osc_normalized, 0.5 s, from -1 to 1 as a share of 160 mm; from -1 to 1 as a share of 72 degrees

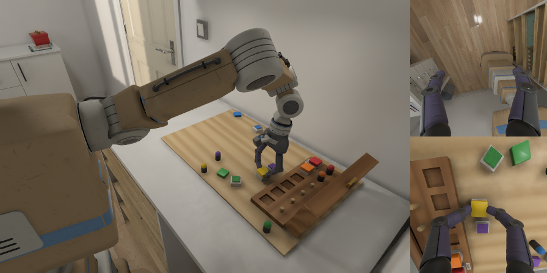R -7 -661 45, 1 17 -98, 100 7 2, 25, tips 0 -20 145, 0 21 146. L 453 279 249, 0 0 -100, 0 -100 0, 126, tips 0 75 146, 0 -74 147. Base. Camera -452 -269 577, 75 -32 -58, -40 -92 -1

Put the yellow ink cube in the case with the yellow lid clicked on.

[-0.003, 0.002, -0.080, 0.000, 0.000, 0.000, 0.85, 0.000, 0.000, 0.000, 0.000, 0.000, 0.000, -0.001, 0.007, -0.001, -0.002, 0.000, 0.000, -1.00, 0.000, 0.000, 0.000, 0.000, 0.000, 0.000, 0.000, 0.000, 0.000]
